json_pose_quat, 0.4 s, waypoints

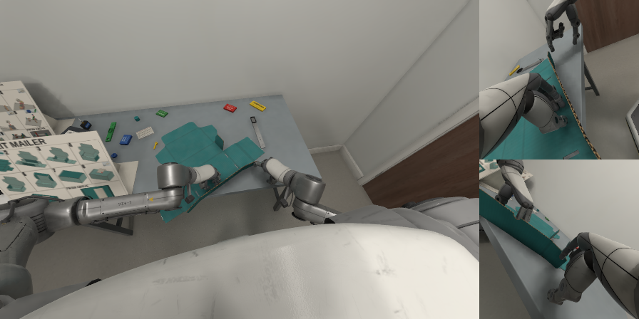R 414 -187 51, 35 17 -92, 83 41 39, 47, tips 12 7 133, 16 95 136, 7 47 80, -11 43 71. L 427 36 18, 0 0 -100, -44 90 0, 17, tips 16 -33 134, 24 -66 135, 6 -67 135, -12 -67 131. Base. Head -13 58. Camera 118 -17 684, 52 -12 -85, -23 -97 0
{"right": {"position": [0.414, -0.187, 0.051], "rotation": [0.106, 0.518, 0.832, 0.170], "gripper": 0.047, "thumb": [0.012, 0.007, 0.133], "index": [0.016, 0.095, 0.136], "middle": [0.007, 0.047, 0.080], "ring": [-0.011, 0.043, 0.071]}, "left": {"position": [0.427, 0.036, 0.018], "rotation": [0.001, -0.226, 0.974, -0.002], "gripper": 0.017, "thumb": [0.016, -0.033, 0.134], "index": [0.024, -0.066, 0.135], "middle": [0.006, -0.067, 0.135], "ring": [-0.012, -0.067, 0.131]}, "base": [0.000, 0.000, 0.000], "head": [-0.234, 1.008]}

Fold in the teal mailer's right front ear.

{"right": {"position": [0.453, -0.175, 0.042], "rotation": [0.109, 0.519, 0.830, 0.175], "gripper": 0.046, "thumb": [0.012, 0.008, 0.133], "index": [0.016, 0.094, 0.135], "ring": [-0.011, 0.044, 0.071]}, "left": {"position": [0.426, 0.038, 0.003], "rotation": [0.000, -0.227, 0.974, 0.000], "gripper": 0.002, "thumb": [0.017, -0.042, 0.132], "index": [0.024, -0.062, 0.134], "middle": [0.006, -0.065, 0.134]}}
